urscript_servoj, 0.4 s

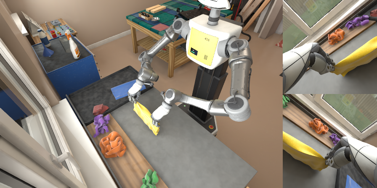R joints 35 32 -50 112 13 -86 63, 633 -121 138, 5 0 -100, 100 1 5, 0, tips 17 40 135, 25 53 135, 7 52 135, -11 51 131. L joints 64 50 -90 116 24 -71 98, 631 128 140, 4 0 -100, -100 -1 -4, 0, tips 17 -39 136, 26 -51 135, 7 -51 136, -11 -52 131. Torso joints 792. Base. Camera 1025 611 1061, -37 -59 -72, -81 58 -7
servoj([0.6126, 0.5613, -0.8702, 1.9584, 0.2276, -1.5070, 1.0994]) # right
rq_move(255) # right
set_thumb([0.017, 0.040, 0.135]) # right
set_index([0.025, 0.053, 0.135]) # right
set_middle([0.007, 0.052, 0.135]) # right
set_ring([-0.011, 0.051, 0.131]) # right
servoj([1.1188, 0.8742, -1.5655, 2.0218, 0.4222, -1.2370, 1.7178]) # left
rq_move(255) # left
set_thumb([0.017, -0.039, 0.136]) # left
set_index([0.026, -0.051, 0.135]) # left
set_middle([0.007, -0.051, 0.136]) # left
set_ring([-0.011, -0.052, 0.131]) # left
set_torso([0.792])
set_base([0.000, 0.000, 0.0000])

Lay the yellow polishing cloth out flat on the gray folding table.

servoj([0.5265, 0.5726, -0.9077, 2.0364, 0.0967, -1.4902, 1.1390]) # right
rq_move(254) # right
set_thumb([0.020, 0.062, 0.126]) # right
set_index([0.022, 0.040, 0.130]) # right
set_middle([0.006, 0.046, 0.132]) # right
servoj([1.0540, 0.8810, -1.6049, 2.0967, 0.2540, -1.2995, 1.8025]) # left
set_thumb([0.019, -0.065, 0.126]) # left
set_index([0.022, -0.040, 0.130]) # left
set_middle([0.006, -0.045, 0.132]) # left
